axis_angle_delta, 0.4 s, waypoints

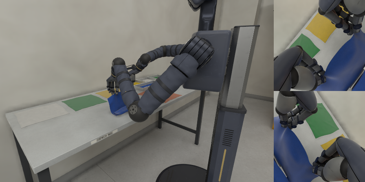R 498 -55 930, 0 0 -100, 98 18 0, 0, tips 15 39 125, 20 51 126, 4 48 125, -13 47 122, -28 49 109. L 536 68 918, 0 0 -100, -77 64 0, 0, tips 14 -39 125, 20 -51 126, 3 -47 126, -13 -47 121, -28 -49 110. Base. Camera 31 875 1211, 39 -87 -29, -91 -41 0

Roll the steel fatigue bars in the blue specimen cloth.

right position: -0.1 0.0 0.2; gripper: 0.1; thumb: 0.2 2.1 -0.9; index: -0.1 -1.1 -0.4; middle: 0.0 -0.5 -0.3; ring: 0.0 0.0 0.0; little: 0.1 0.1 0.0
left position: 0.0 0.1 0.1; rotation: 0.55 0.75 0.36 0.1; thumb: 0.2 -2.0 -0.8; index: 0.0 1.2 -0.5; middle: 0.1 0.5 -0.3; ring: 0.0 0.0 0.0; little: 0.0 0.0 0.0
